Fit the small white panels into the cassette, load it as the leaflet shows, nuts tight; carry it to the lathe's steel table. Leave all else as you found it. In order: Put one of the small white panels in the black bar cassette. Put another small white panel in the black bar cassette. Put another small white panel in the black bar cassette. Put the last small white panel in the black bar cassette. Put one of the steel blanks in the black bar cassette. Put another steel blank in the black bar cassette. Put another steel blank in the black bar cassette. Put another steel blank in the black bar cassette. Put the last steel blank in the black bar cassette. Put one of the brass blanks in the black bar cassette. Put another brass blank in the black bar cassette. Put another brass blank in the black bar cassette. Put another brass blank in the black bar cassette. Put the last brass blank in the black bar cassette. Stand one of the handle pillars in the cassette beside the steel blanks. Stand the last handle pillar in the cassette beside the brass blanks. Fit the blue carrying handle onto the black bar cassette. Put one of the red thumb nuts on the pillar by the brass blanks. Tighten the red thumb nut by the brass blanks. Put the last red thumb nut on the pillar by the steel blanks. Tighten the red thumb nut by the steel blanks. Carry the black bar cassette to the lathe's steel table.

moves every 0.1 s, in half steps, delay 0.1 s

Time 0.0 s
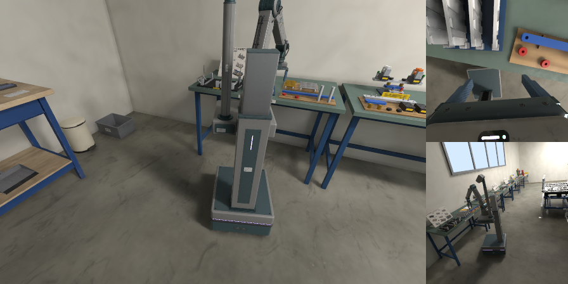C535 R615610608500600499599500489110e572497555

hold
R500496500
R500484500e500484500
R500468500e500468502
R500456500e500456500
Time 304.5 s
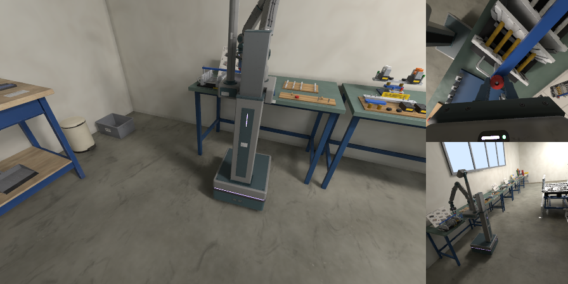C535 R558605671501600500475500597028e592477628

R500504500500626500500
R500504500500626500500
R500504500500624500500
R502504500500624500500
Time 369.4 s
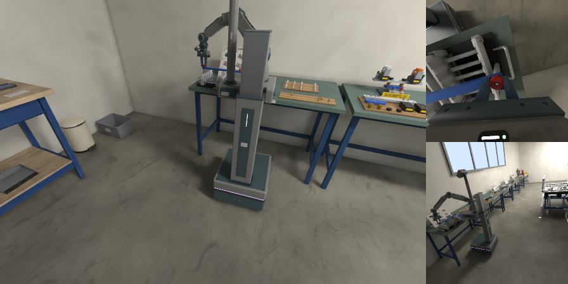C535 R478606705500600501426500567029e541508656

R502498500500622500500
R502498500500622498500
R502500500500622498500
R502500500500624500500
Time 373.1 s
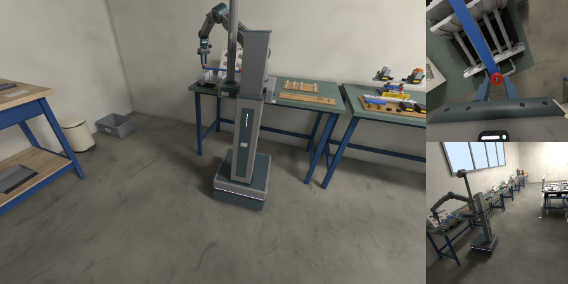C535 R477599703498600499431497428032e511504630

R496436390450458532500e553456506
R497438380448454534500
R498442386450456532500
R499454406456462527500
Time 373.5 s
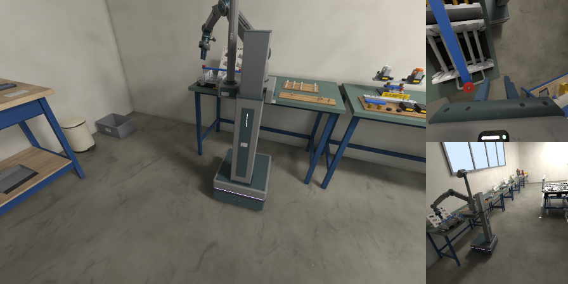C535 R475586682482592465458461418032e522494631

R501468430465472521500
R501480456477482514500
R501490480
R500498494
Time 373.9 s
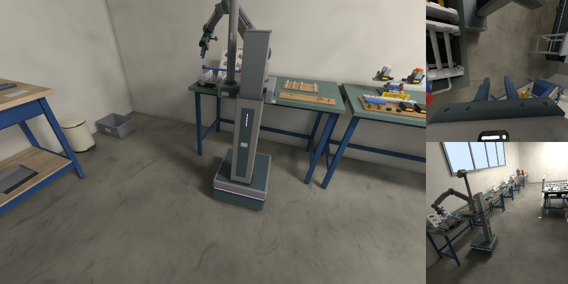C535 R475579666479578440483437424032e526492633

hold
hold
hold
hold
B499500496
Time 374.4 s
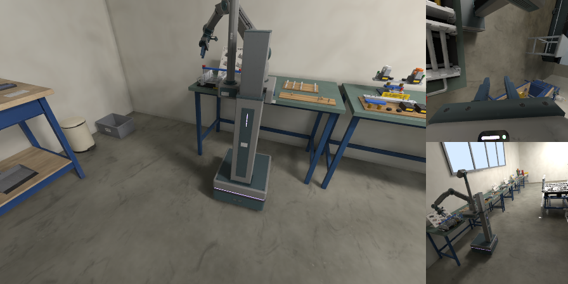C535 R475578665479577439484436425032e526493633

B497500488
B494500477
R502500500 B492500468
B490500461
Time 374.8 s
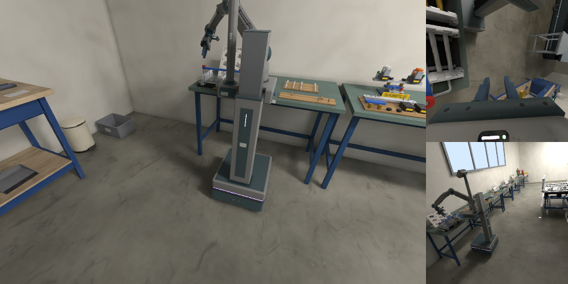C535 R478578668477577440480436426032e528493633

R502500502 B488501454
B486501446
R502498500 B484501439
B483501434
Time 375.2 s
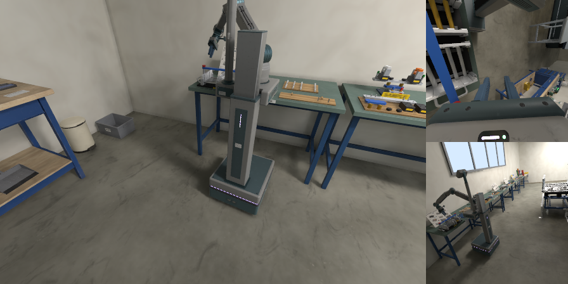C535 R492578675468577444470436429032e535493633

B482501429
R502500500 B480501425
B479502421
B479502418
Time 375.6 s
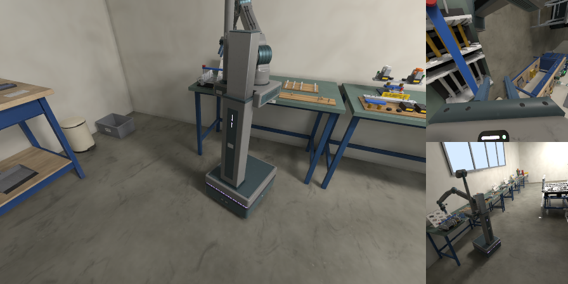C535 R514578681457577452456436437032e546493632

B479502417
B479502417
B479502417
B479502418
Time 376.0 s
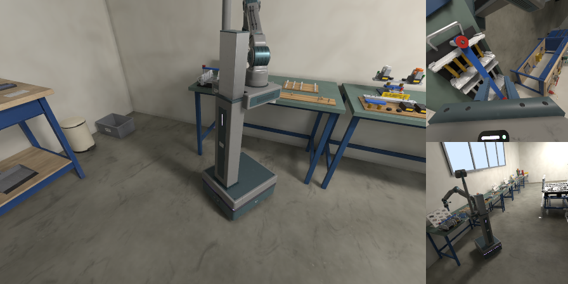C535 R540578683446577464442436450032e559493627

B479502421
B480502424
B482502428
B483502433
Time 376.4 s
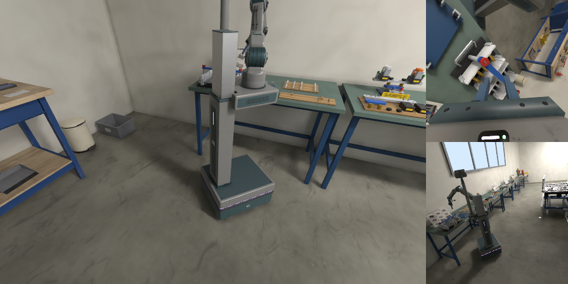C535 R564578678440577478432436465032e570493619

B485501439
B486501447
B488501453
B490501460
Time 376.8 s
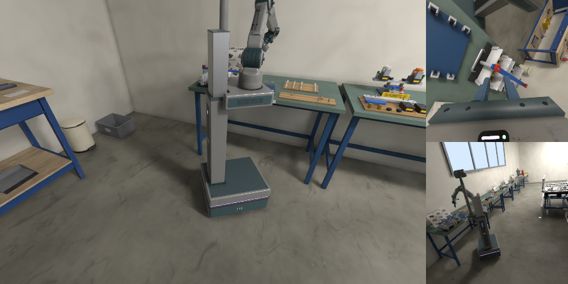C535 R580578671437576488427436477032e576493612

R498500500 B493501468
B495501477
B497501486
R498500500 B497501495
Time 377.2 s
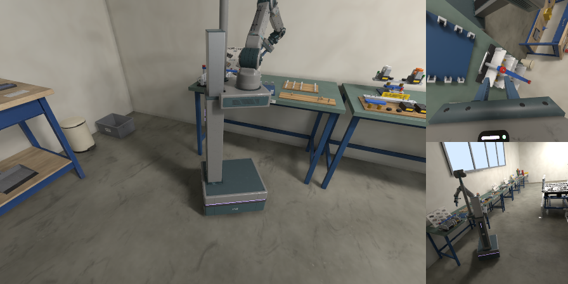C535 R588578667436577494425436484032e579493607

B491501503
B479501510
B465500520
B453499531
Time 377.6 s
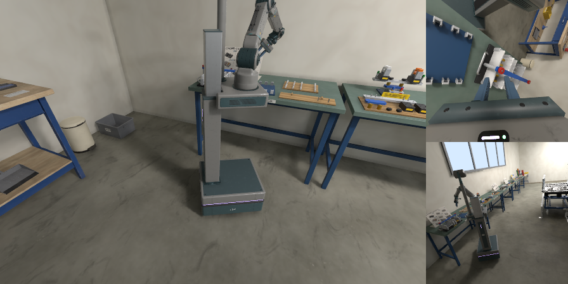C535 R583579667436576494425436484032e576493606

R494498500 B444498538
R496498500 B438498539
B436497539
B437497537
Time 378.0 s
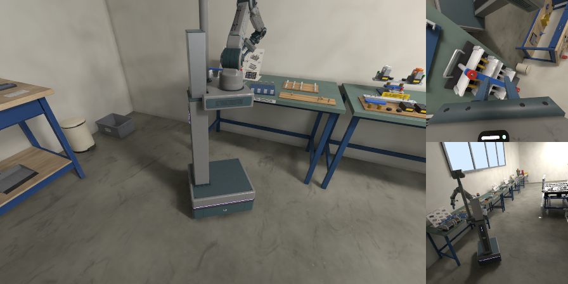C535 R547578667437576488427436477032e548493606

B441497534
B449497528
B459498523
B472498515
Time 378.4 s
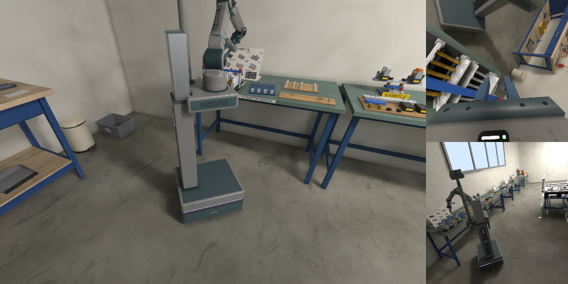C535 R512578664438577482429436471032e518493604

R506502500 B486498507
B497498504
B501498508
B501498520
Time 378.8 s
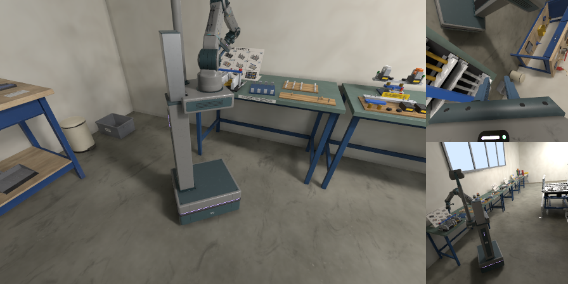C535 R504578663439577481430436469032e508493603

R496498500 B500498534
B499498545
R498500500 B500498553
B500498560
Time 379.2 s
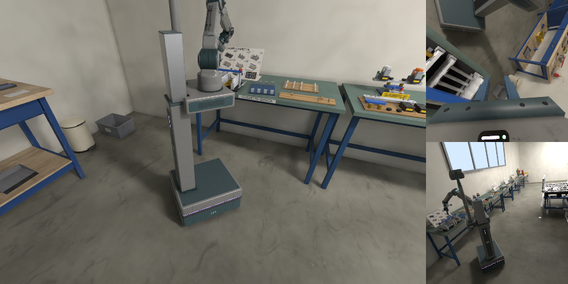C535 R490578665441576475433436462032e502493605

B500498567
R498500498500498500500 B500498573
B500498578
B500498581
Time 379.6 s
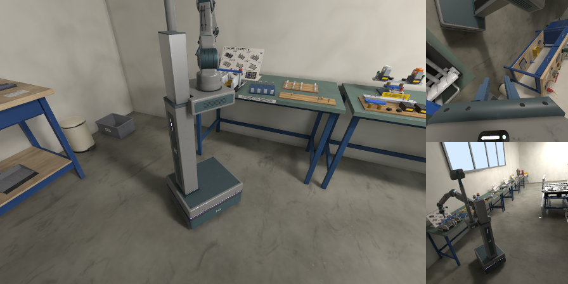C535 R462578664447576463443436449032e487493608

R500498500 B501498583
B501498583
B501498583
B501498580
